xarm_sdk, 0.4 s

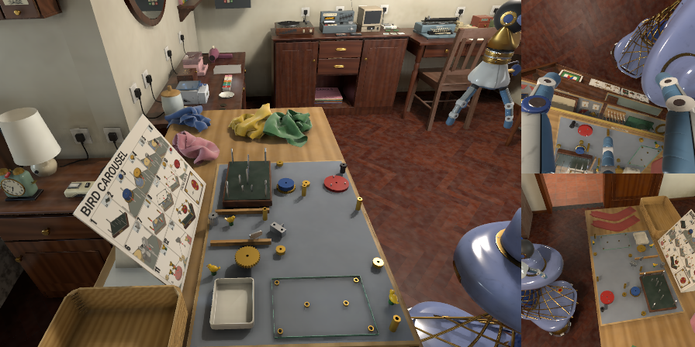R 192 -261 250, 0 0 -100, 0 100 0, 142, tips 0 -82 147, 71 41 147, -71 41 147. Base. Camera 624 639 648, 16 -80 -58, -98 -18 -3
arm.set_servo_cartesian([191.9, -261.0, 250.1, -180.0, 0.0, -180.0])
arm.set_gripper_position(850)
arm.move_thumb(0.0, -81.8, 146.7)
arm.move_index(70.7, 40.7, 146.8)
arm.move_middle(-70.7, 40.7, 146.8)
base.move(0.0, 0.0, 0.0)

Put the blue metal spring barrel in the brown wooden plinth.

base.move(7.6, -4.6, 0.4)
